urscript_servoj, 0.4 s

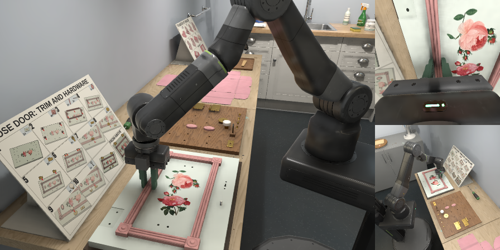R joints -56 55 73 0 52 126, 435 447 21, 0 0 -100, -94 -35 0, 19. Torso joints 501. Base. Camera -24 922 545, 51 -73 -46, -82 -57 0
servoj([-0.9852, 0.9605, 1.2690, -0.0049, 0.9093, 2.2013])
rq_move(211)
set_torso([0.501])
set_base([0.000, 0.000, 0.0000])

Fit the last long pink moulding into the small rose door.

servoj([-0.9854, 0.9613, 1.2663, -0.0029, 0.9139, 2.2001])
rq_move(177)
set_base([0.000, 0.000, -0.0003])
